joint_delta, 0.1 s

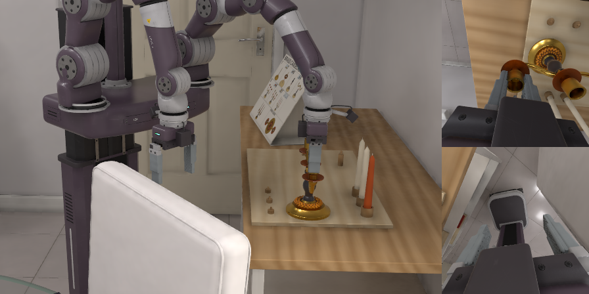R joints -14 8 39 116 0 17 14, 328 -123 196, 0 0 -100, 0 -100 0, 94. L joints 0 38 26 77 0 40 -141, 516 188 187, 0 0 -100, -62 78 0, 28. Torso joints 808. Base. Camera 1423 -1092 751, -66 68 -32, 71 70 2

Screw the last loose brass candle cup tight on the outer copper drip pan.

R500500500501500500500500 L500500500500500500381514 B500500500
